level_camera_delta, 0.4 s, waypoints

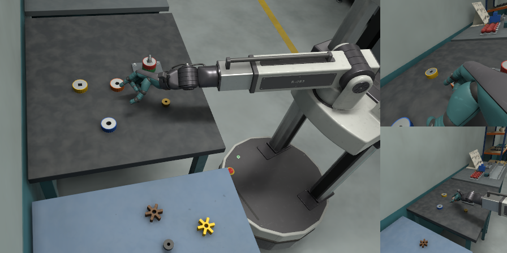R -79 939 854, -67 62 -41, -53 -1 85, 43, tips 15 5 122, 15 90 122, 6 36 87, -8 31 79, -18 32 70. Base. Camera 1015, 12 78 61, 99 -15 0

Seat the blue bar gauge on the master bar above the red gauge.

R467534417501481497499t500500500i500500500m500500500r500500499l500500501 B500500500
